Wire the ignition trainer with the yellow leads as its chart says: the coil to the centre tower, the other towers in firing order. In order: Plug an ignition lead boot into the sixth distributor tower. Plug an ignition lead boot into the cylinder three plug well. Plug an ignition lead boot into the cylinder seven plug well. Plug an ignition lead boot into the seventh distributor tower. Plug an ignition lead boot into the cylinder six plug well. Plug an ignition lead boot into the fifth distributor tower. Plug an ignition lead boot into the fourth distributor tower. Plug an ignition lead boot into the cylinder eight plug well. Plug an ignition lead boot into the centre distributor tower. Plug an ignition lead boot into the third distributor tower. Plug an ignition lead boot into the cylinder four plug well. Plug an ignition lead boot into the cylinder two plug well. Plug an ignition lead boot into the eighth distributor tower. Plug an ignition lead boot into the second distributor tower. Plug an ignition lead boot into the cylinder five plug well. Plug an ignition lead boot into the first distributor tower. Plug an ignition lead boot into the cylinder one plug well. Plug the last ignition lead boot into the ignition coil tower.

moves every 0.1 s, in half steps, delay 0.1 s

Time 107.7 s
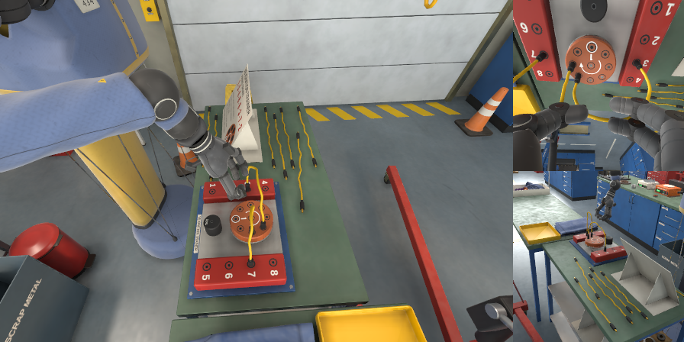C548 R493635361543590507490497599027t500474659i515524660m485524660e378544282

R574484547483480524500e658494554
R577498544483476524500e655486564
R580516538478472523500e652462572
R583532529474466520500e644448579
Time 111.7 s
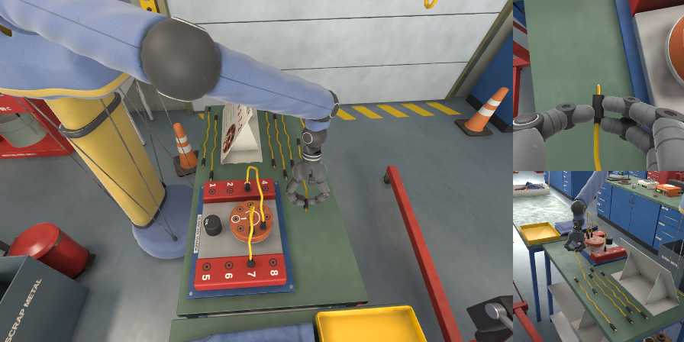C548 R546681370500596472402506520008t500483659i515514661m485514660e470540344

R487416430531526486500
R484416434531530486500
R479418437533530485500
R477420433535530484500
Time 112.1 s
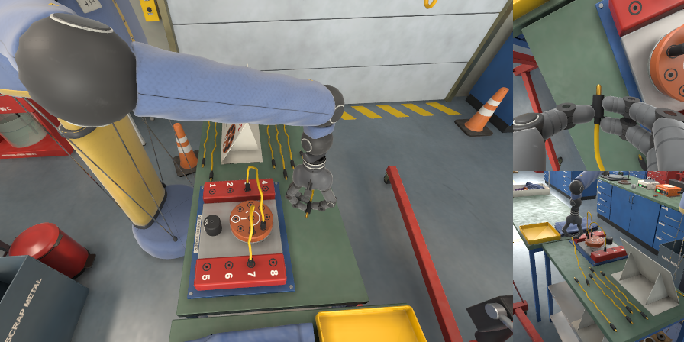C548 R543663355507600493409509541008t500483659i515514661m485514660e449532318

R475424430536532483500
R473426426538536483500e374500417
R468432424539536484500
R463436420539536484500
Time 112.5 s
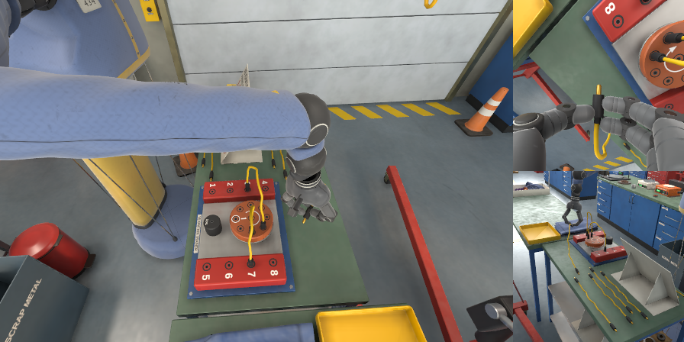C548 R539647340521597516424506565008t500483659i515514661m485513660e421530297

R458446414541538483500
R452456410542538481500
R443466406544538480500
R431484405543534478500
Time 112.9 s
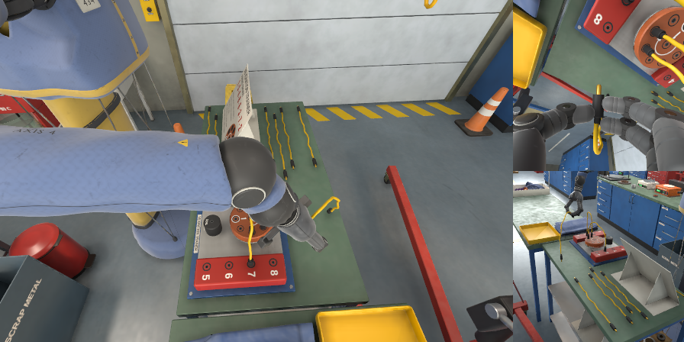C548 R530635322539586534445492583008t500483659i515514661m485513660e390534284

R421504408538530474500
R408532426530524471500
R398558451520518469500t500519487i500483491m500485492
R395576484509510466500
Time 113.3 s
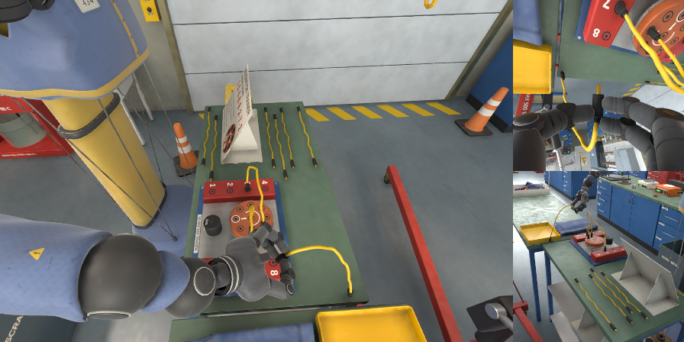C548 R514636303561566544462476589008t500483660i515513660m485513659e358538279

R396584517500502466500
R402586541494498467500
R408584557491496469500
R420576559489496474500
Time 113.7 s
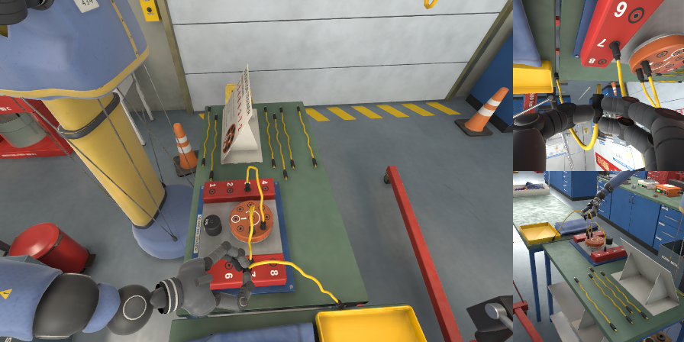C548 R493654304576550543460483590006t500483660i515513660m485511659e341539279

R435566558490496480500
R459556548493498486500t500519487i500486493m500488494e525530501
R482548532t500517488i500487494m500490494
R500532518500500496500t500515490i500489495m500491495
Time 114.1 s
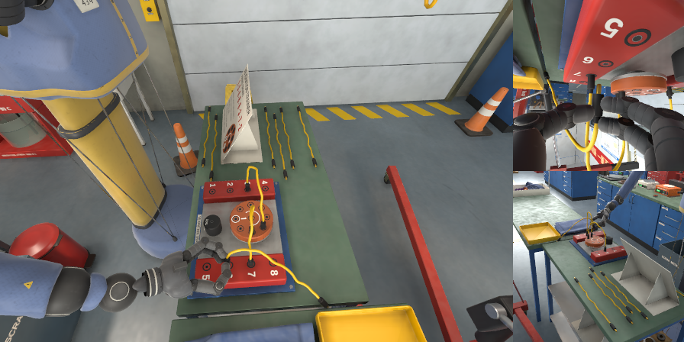C548 R479669316581541541456496590006t500483661i515512659m485511659e341544280

R501520511
hold
R499498503
hold
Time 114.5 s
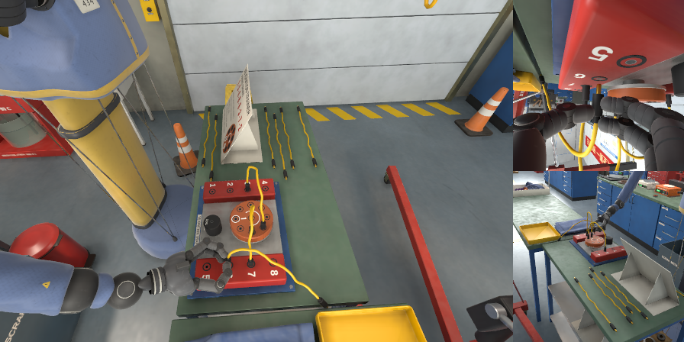C548 R480675318582540541456497590006t500483661i515512659m485510659e345548280

hold
hold
hold
R500496504
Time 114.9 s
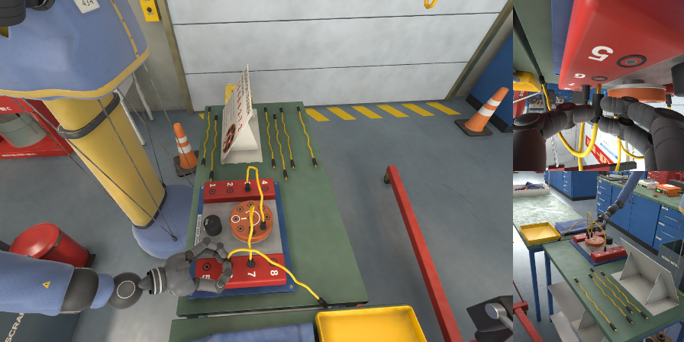C548 R480674318582540541456497590006t500483661i515512659m485510659e345548280

hold
R499496503
hold
hold
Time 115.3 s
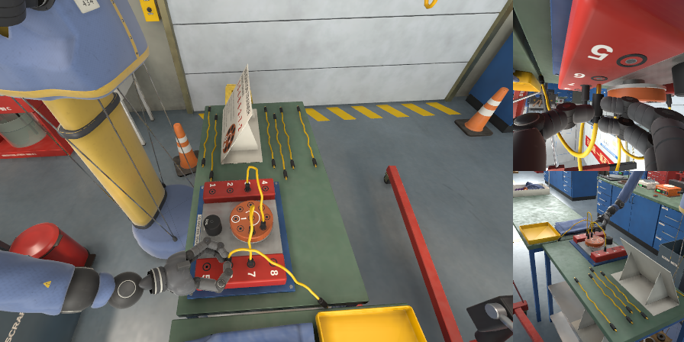C548 R480675318582540541456497590006t500483661i515512659m485510659e346548280

R496502502499500489500
R493508504500500482500
R492512502500500487500t500516488m500490494
R495512503500500491500t500518487i500487494m500489493
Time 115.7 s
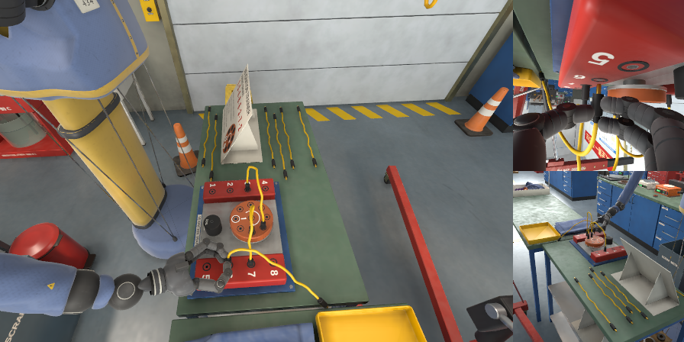C548 R480676318584535542456500590006t500483661i515512659m485510659e347551280

R497510504t500516490i500489496m500491495
R499506503
Rt500517488i500488495m500490494
Rt500519486i500487494m500488493
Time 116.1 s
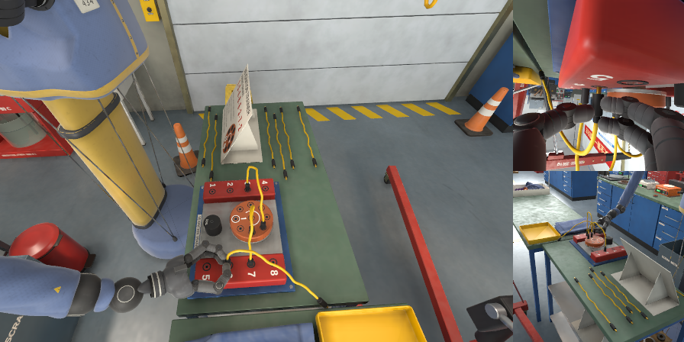C548 R479678318585531542456502590006t500483661i515512659m485511659e349554281

Rt500521485i500485493m500487492
hold
hold
R499504503
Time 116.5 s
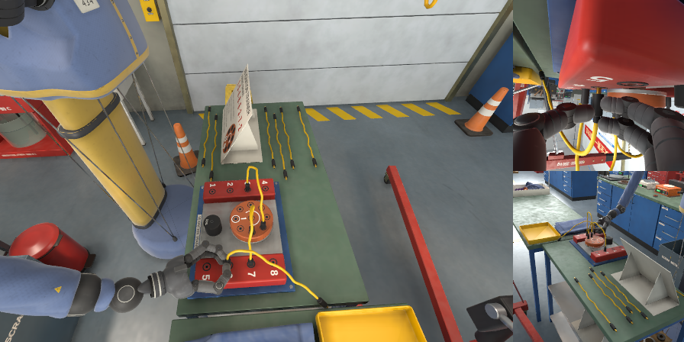C548 R479678318585531542456502590006t500483661i515512659m485510659e349554281

R499510503
R499514503501500497500
R497518504
R497520504
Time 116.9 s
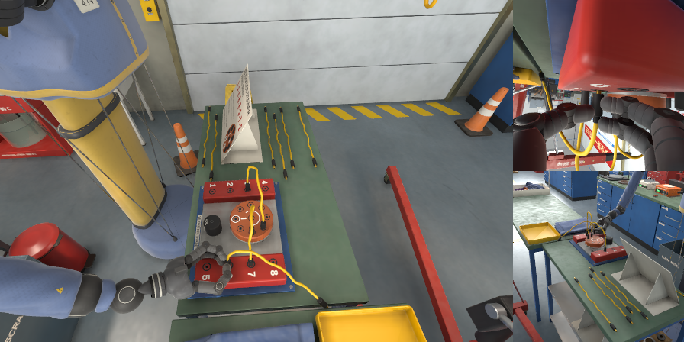C548 R479679318586530542456502590005t500483661i515512659m485510659e350555281

R499518503502500499500
R497516504
R497514504
R499506503
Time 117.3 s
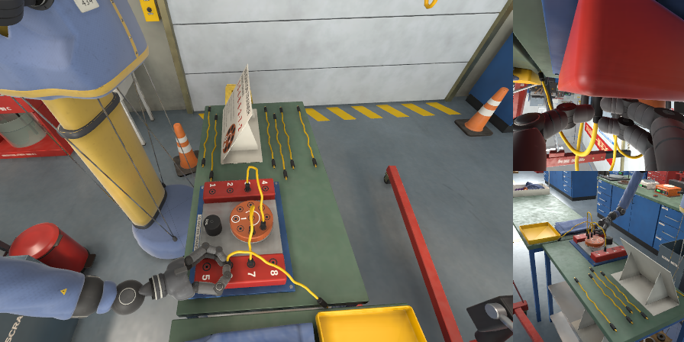C548 R479681318586529542456502590005t500483661i515511659m485510659e352557282

R499496503
hold
hold
R500496504
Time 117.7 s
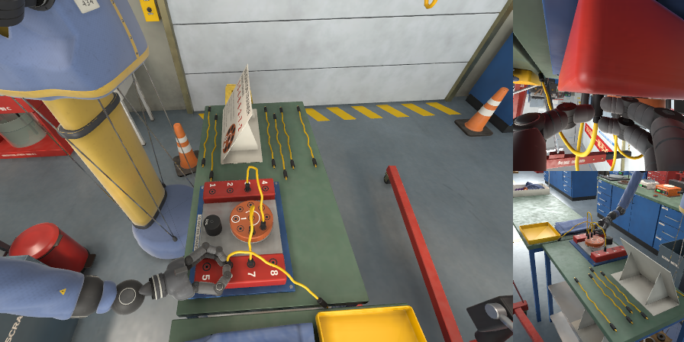C548 R479680318586530542456501590005t500483661i515512659m485510659e351557281

hold
Rt500516489i500488494m500490494
R500494504t500506496i500496498m500497498
R500492504t500499500i500501500m500501500
Rt500498500i500502500m500502500
R499492503t500496500i500504500m500504500
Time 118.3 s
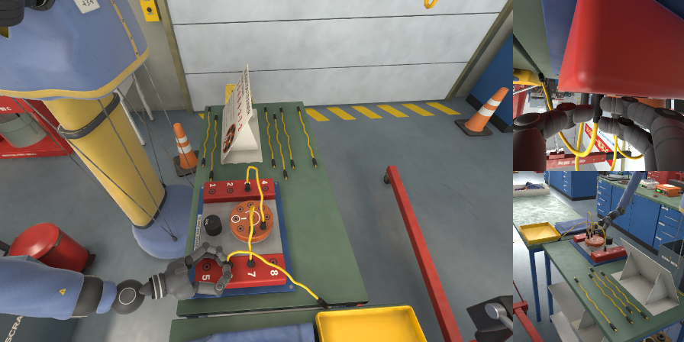C548 R479680318586530542456501590006t500483661i515511659m485511659e351556281

Rt500495500i500505500m500505500
Rt500490499i500511501m500512501
Rt500494498
hold
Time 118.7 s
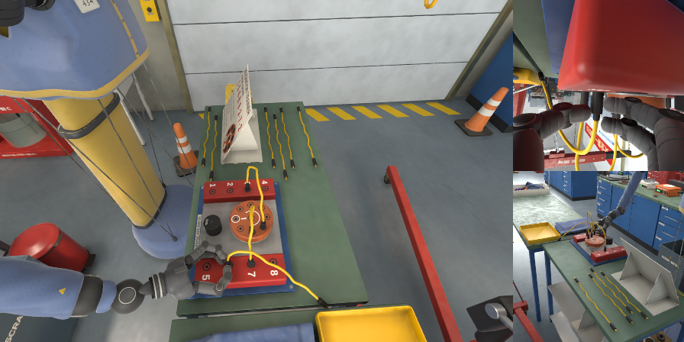C548 R479680318586529542456501590017t500477661i515517659m485516659e351556281

Rt500500499
hold
R497496504t500501500
hold
R496498502
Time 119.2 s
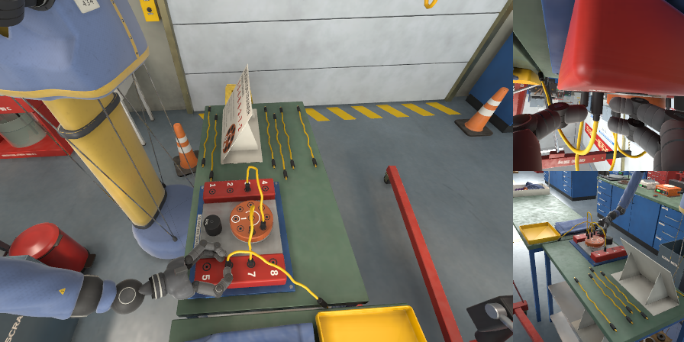C548 R479680318586529542456501590027t500474659i515524660m485524660e351556281

hold
hold
hold
R502496504497500508500
R504496503496500513500
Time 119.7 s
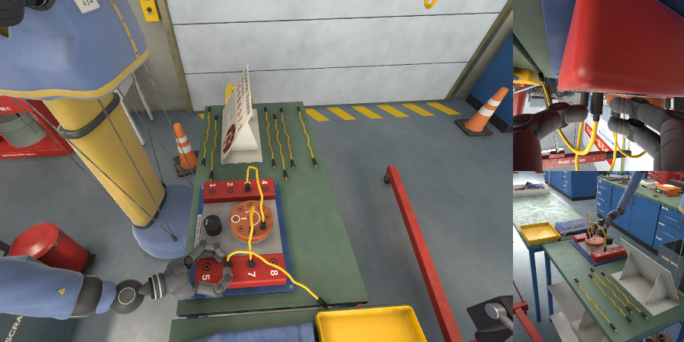C548 R479680318586529542456501590027t500474659i515524660m485524660e351556281

R505496502495500516500
R504498503495500516500
hold
R498496501
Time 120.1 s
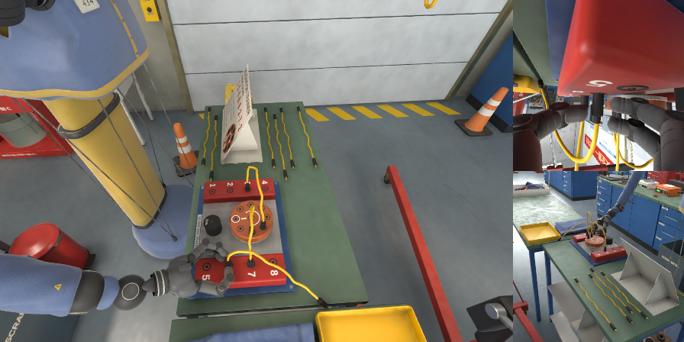C548 R480680318582540541456499590027t500474659i515524660m485524660e349552281

R499496503499500503500
R499496503
R499496503500500500500
hold
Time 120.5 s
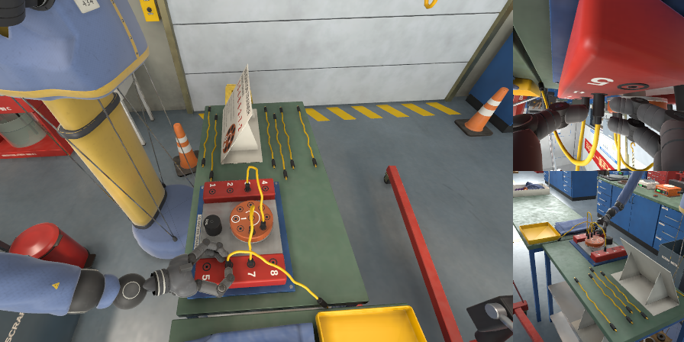C548 R480681318581542540456499590027t500474659i515524660m485524660e348551280

hold
Rt500505500i500496500m500496500
Ri500495500m500495500
Rt500505500i500495500m500495500
Rt500504500i500495500m500495500
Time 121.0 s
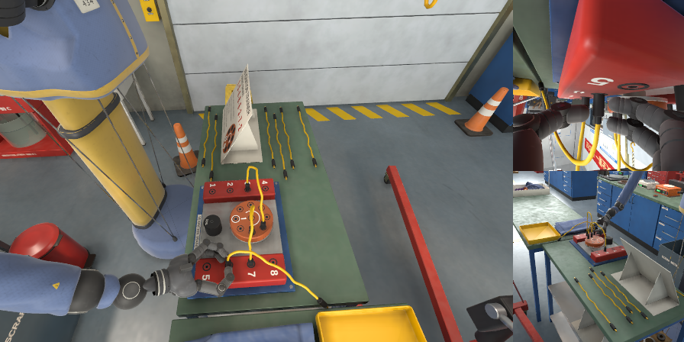C548 R480680318581542540456499590021t500478659i515521660m485521660e348551280

Ri500495500m500495500
Rt500503500i500495500m500495500
Rt500503500i500495500m500495500
Rt500504500i500495500m500495500
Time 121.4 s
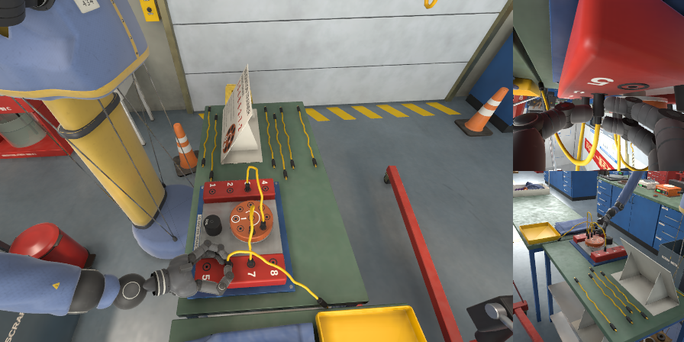C548 R480680318581542540456499590012t500481659i515516660m485516660e348551280

Rt500501500i500500499m500499500
R499496503t500506496i500494497m500494497
Rt500514491i500488493m500488493
Rt500519487i500484491m500484490
Rm500485491
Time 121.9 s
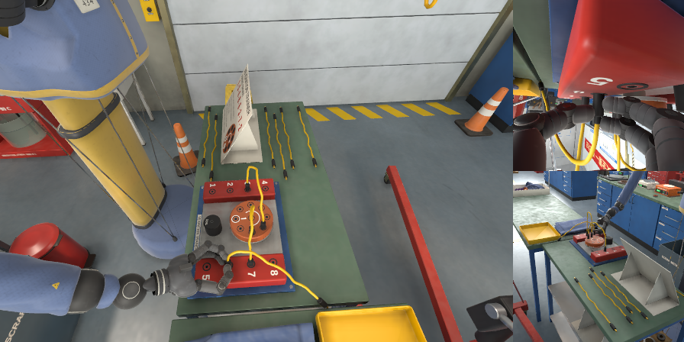C548 R480680318581542540456499590008t500483659i515514660m485513660e348551280

Rm500485491
Ri500483492
R499502503m500484491
R499508503502500499500
R499512503504500498500
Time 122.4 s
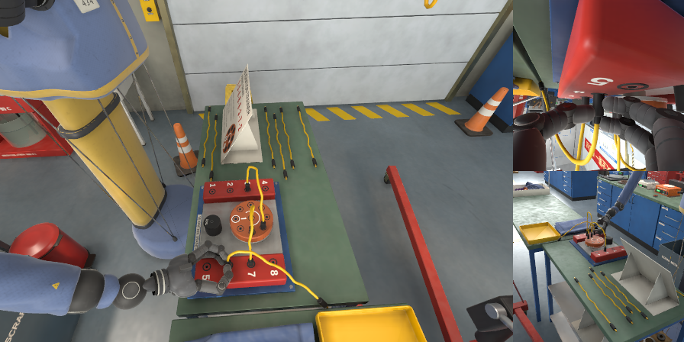C548 R480680318582541540456499590007t500483659i515514660m485513660e348551280

R498518501e521518502
R501518502e523512502
Re519512502
R499518503
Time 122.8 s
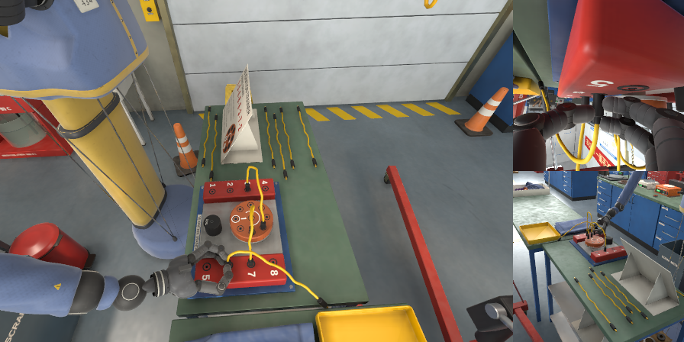C548 R480680318582540541456498590007t500483659i515514660m485513661e350552280

R496518505
R496518502
R496516500
R496506502
R497498504
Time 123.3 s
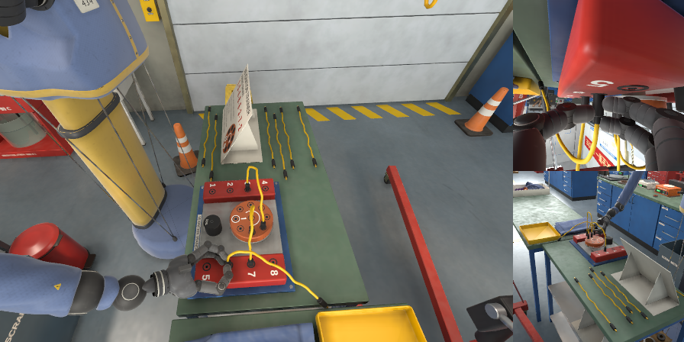C548 R480680318582540541456498590007t500483659i515514660m485513661e350551280

R499496503
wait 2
Rt500517489i500485493m500486492
Rt500507494i500495496m500496496
Rt500496498i500506499m500508498
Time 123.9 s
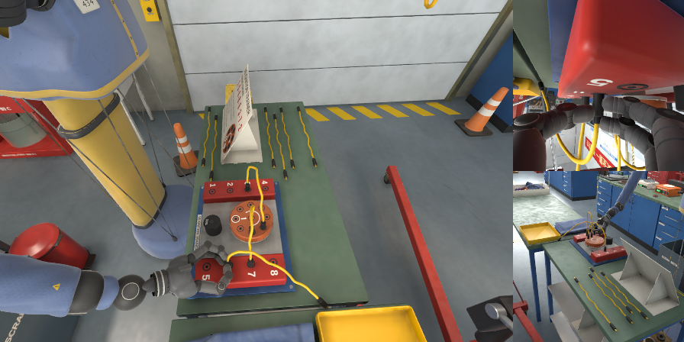C548 R480680318582541541456498590007t500483660i515514660m485512661e349551280

Rt500491501i500510500m500512500
Rt500489501i500512500m500513500
Rt500492501i500507501m500508501
Rt500498499m500503500
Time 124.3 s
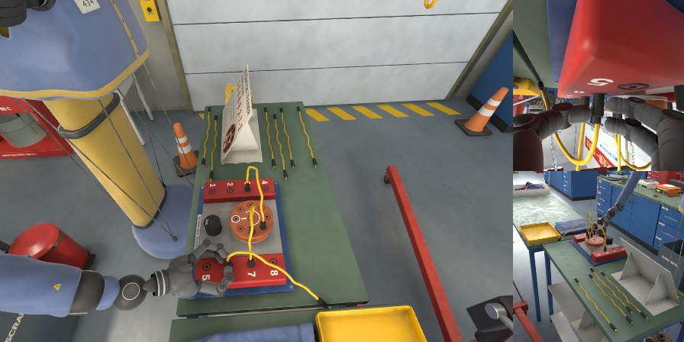C548 R480680318582540541456498590023t500476659i515522660m485522660e349551280

hold
R496494500m500499500
R490488498
R481476489497496499500
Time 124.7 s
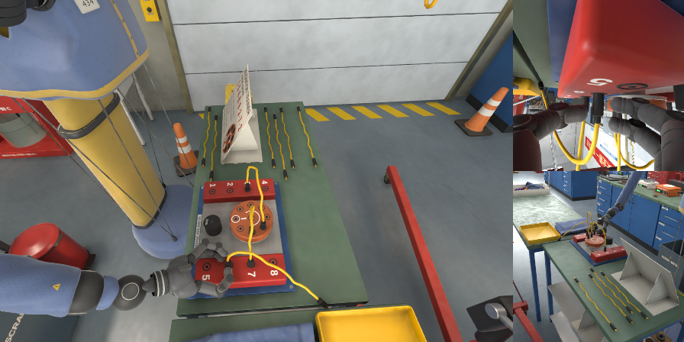C548 R479680318582540541456498590028t500474658i515525660m485525660e349551280

R473458478493490499500
R483444464481476498500
R507442453465456498500
R528452454456444498500
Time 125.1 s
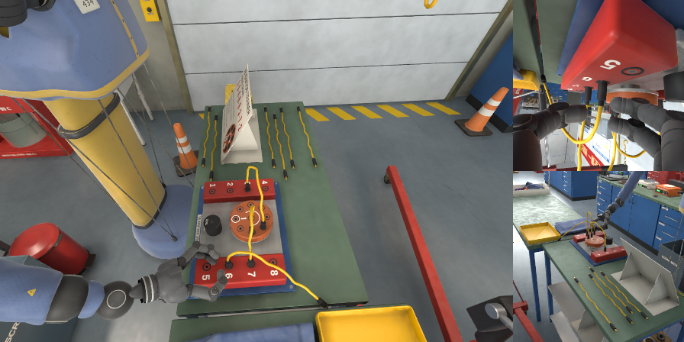C548 R475672313578543545448505585027t500474658i515525660m485524660e342544280

R545462461457440500500
R555474472461442502500
R563478479461442502500
R569482485462444504500
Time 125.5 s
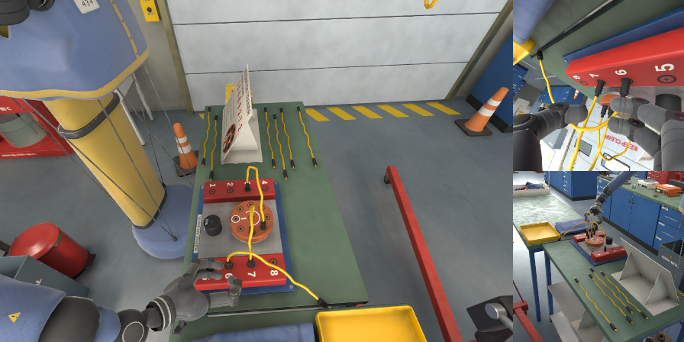C548 R484666304557558558419528551027t500474658i515525660m485524660e349541279

R574482487462444504500
R580480490459444503500e657504521
R582484494459444503500e661508534
R582488498459444503500e670506543
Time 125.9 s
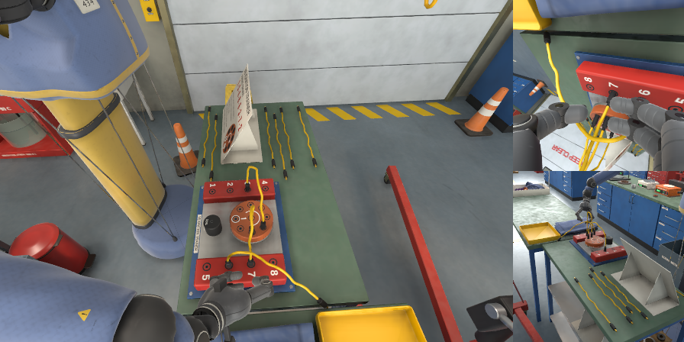C548 R499663300532575558407536505027t500474658i515525660m485524660e375541281

R586492496461444502500e675502556
R583498495461446502500e668496564
R584504497461446502500
R582510498461446502500
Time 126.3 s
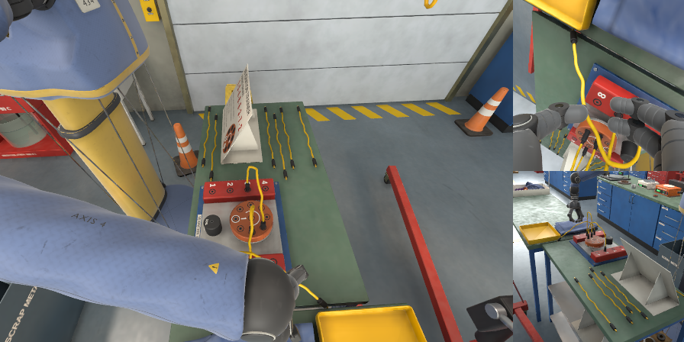C548 R516663298511589543415531457027t500474658i515525660m485524660e408541291

R581514501460446500500
R578524503462446500500
R571536506462446501500
R556542507470456502500
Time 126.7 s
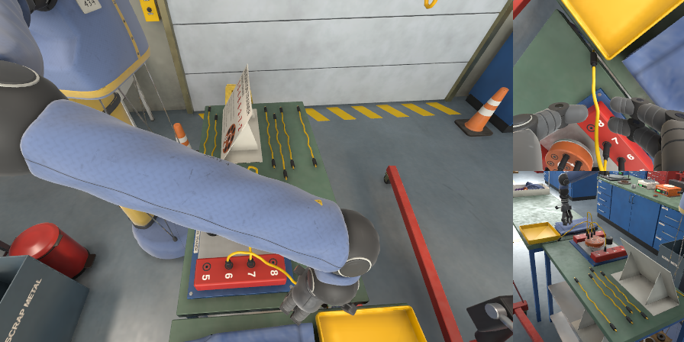C548 R534668296498598520441514421027t500474658i515525660m485524660e437538308

R531540509480472501500
R510532506488486499500
R498520505
R495508503
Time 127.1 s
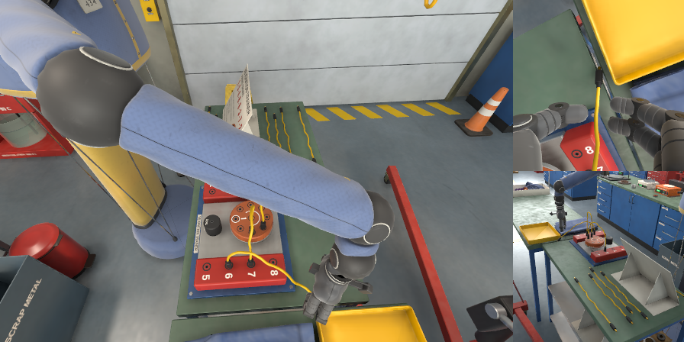C548 R542677297493600504461501408027t500474658i515525660m485524660e451541320

hold
hold
hold
hold
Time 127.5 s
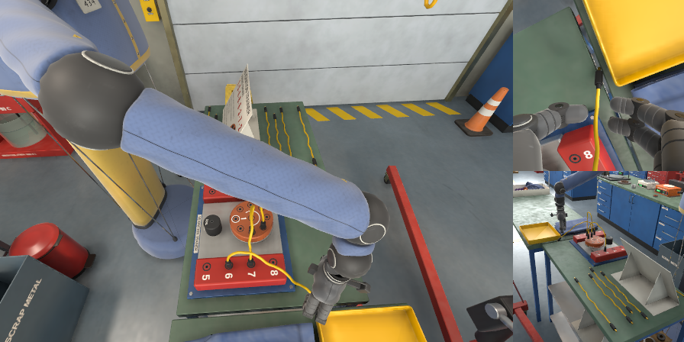C548 R542679297494600503461500408027t500474658i515525660m485524660e451542321

R494508505
R490520507498502501500
R488530508498504501500
R489534510500504500500
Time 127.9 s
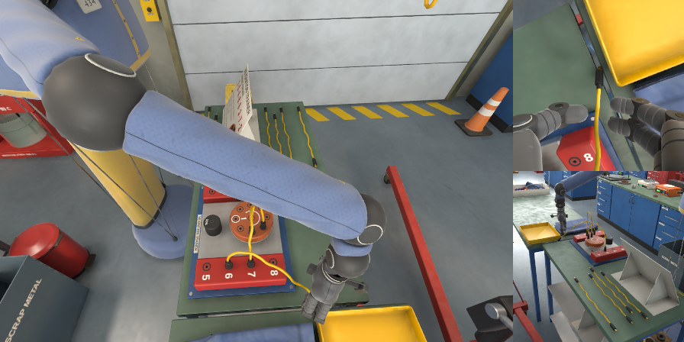C548 R541681297493600503461500408027t500474658i515525660m485524660e451544321

R487532509501504502500
R488524506
R493510504
hold
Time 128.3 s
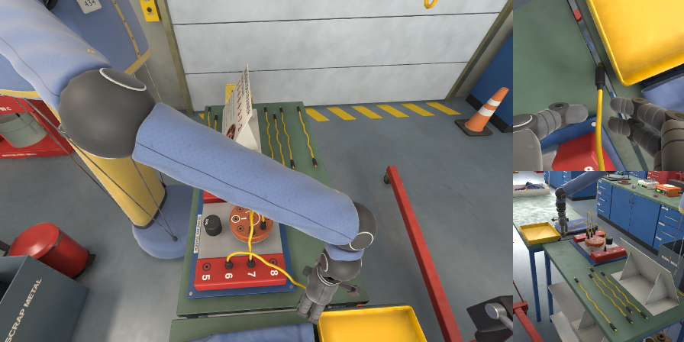C548 R539689298492600503458500409027t500474658i515525660m485524660e451549322

R497496504
hold
Rt500504500i500496500m500496500
Ri500495500m500495500
Rt500504500i500495500m500495500
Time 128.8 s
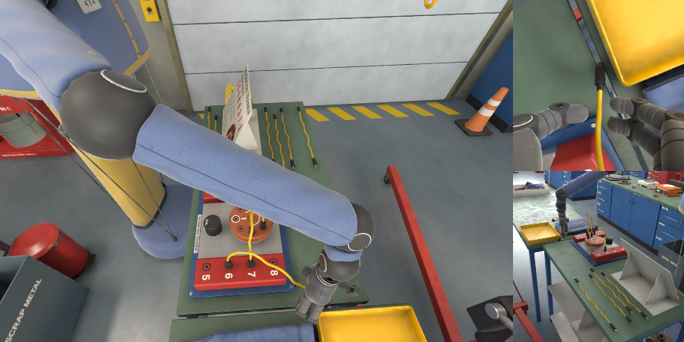C548 R539689299492600503458500409024t500476658i515523660m485522660e451549322

Rt500503500i500495500m500495500
Rt500503500i500495500m500495500
Rt500503500i500495500m500495500
Rt500503500i500495500m500495500
